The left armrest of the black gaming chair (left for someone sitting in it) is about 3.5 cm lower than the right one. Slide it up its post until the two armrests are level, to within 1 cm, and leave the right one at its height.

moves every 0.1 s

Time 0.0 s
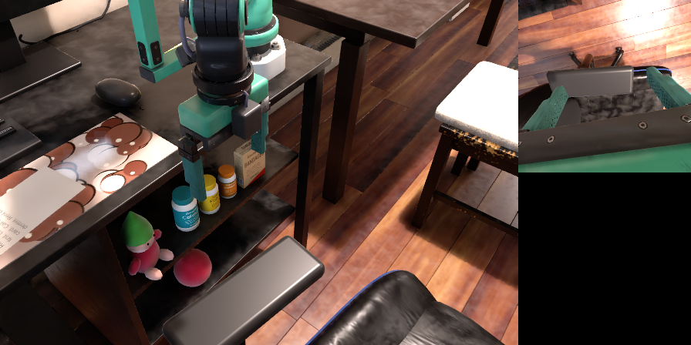C543 R490606364500600500564500577110

hold
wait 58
R503501499500495500500
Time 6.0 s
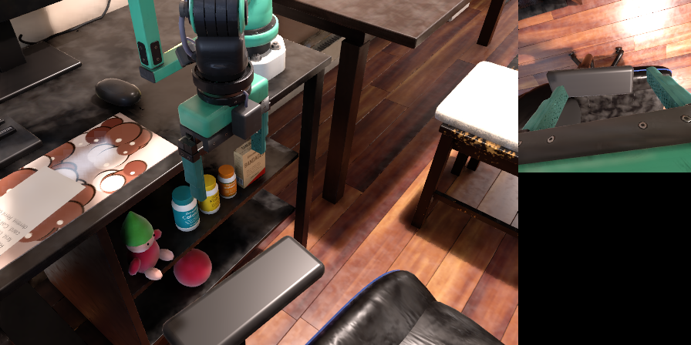C543 R490606364500600500564500577110

R506503497500490500500
R510505496500484500500
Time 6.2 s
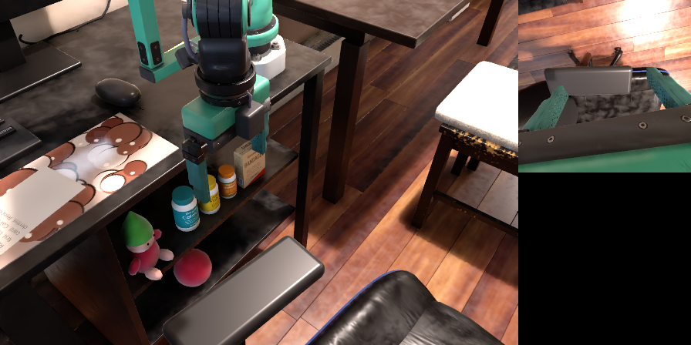C543 R491607364500600500561500579110

R513507494500480500500
R515508493500477500500
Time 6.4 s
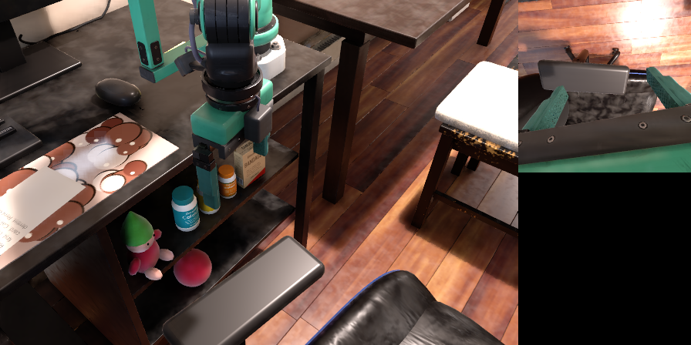C543 R493608363500600500549500587110

R515509492500476500500
R515510493500476500500
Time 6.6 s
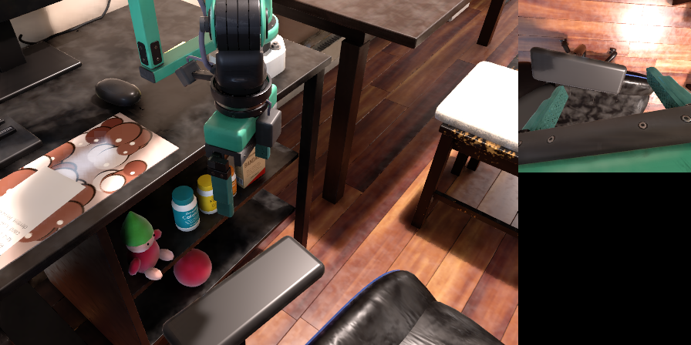C543 R496609361500600500537500593110

R515512494500476500500
R515512494500475500500
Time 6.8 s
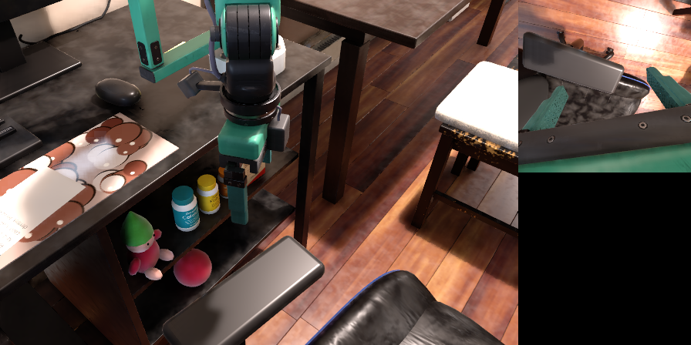C543 R498611361500600500527500596110

R513512493500475500500
R513513493500476500500
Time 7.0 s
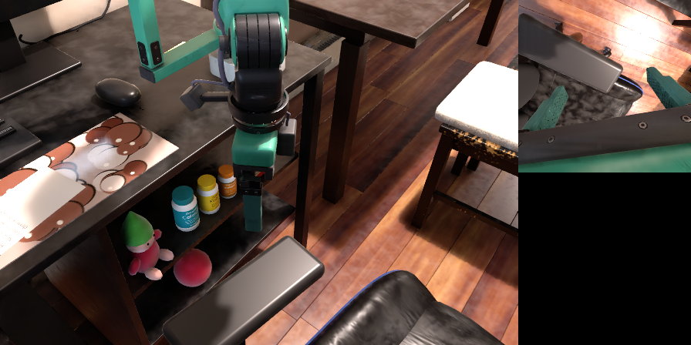C543 R501614359500600500509500600110

R512514494500476500500
R512515494500476500500
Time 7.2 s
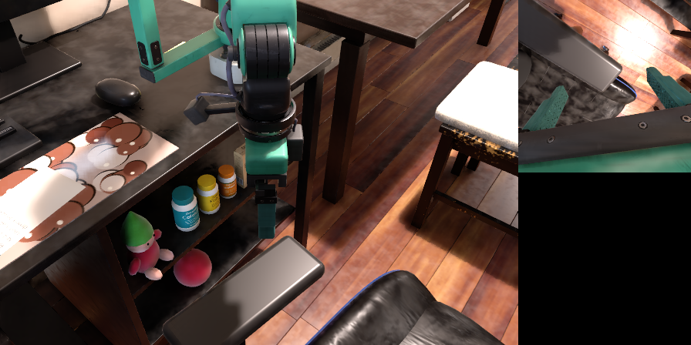C543 R503616358500600501495499600110

R512516493500476500500
R512517493499476500500
